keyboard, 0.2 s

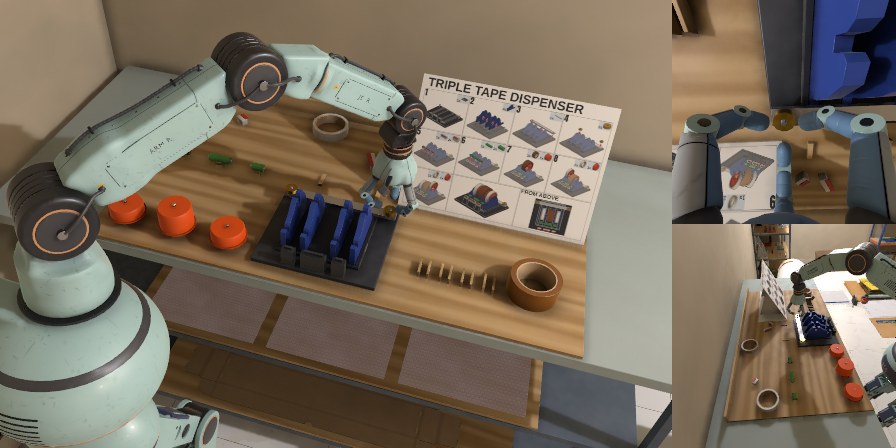R 153 973 1079, 0 100 0, -65 0 76, 36, tips 0 -26 132, 23 13 132, -23 13 133. Base. Camera 1035, 2 69 72, 100 -3 0

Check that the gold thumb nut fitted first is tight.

> a1 f4 x1
